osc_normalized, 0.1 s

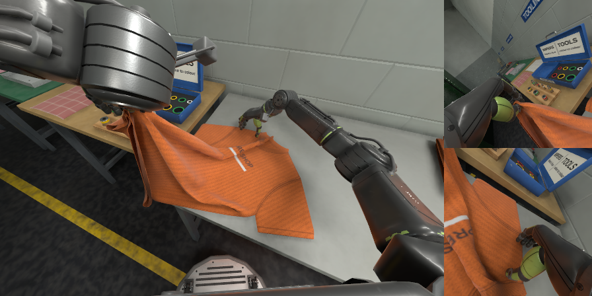R 645 -159 827, 1 1 -100, 67 74 1, 64, tips 15 7 125, 21 86 126, 4 86 125, -12 87 122, -27 89 109. L 394 165 1134, 32 27 -91, -70 -58 -42, 0, tips 12 -47 121, 22 -55 126, 2 -56 126, -12 -49 122, -28 -51 109. Base. Head -3 48. Camera 101 -5 1323, 67 -4 -74, -5 -100 0

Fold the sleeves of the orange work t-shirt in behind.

[-0.003, 0.003, -0.016, 0.000, 0.000, 0.000, -0.35, 0.000, 0.000, 0.000, 0.000, 0.000, 0.000, 0.000, 0.000, 0.000, 0.000, 0.000, 0.000, 0.000, 0.000, 0.000, 0.000, 0.000, 0.000, 0.000, 0.000, 0.000, 1.00, 0.000, 0.000, 0.000, 0.000, 0.000, 0.000, 0.000, 0.000, 0.000, 0.000, 0.000, 0.000, 0.000, 0.000, 0.000, 0.000, 0.000, 0.000, 0.000, 0.000]
